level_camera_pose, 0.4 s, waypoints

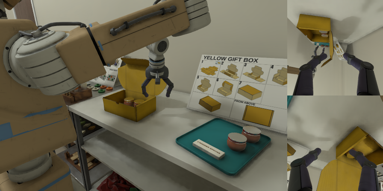R 52 253 726, 3 94 35, -100 0 8, 76, tips 0 -46 146, 0 46 147. L -196 164 1041, 74 51 -44, 47 6 88, 43, tips 0 30 146, 0 -30 147. Base. Camera 1178, -1 33 94, 100 3 0
R513563431503594535400500508076t500500500i500500500 L451541510574551456547506588043t500500500i500500500 B500500500

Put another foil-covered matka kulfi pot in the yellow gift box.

R542564405506594534402499518077
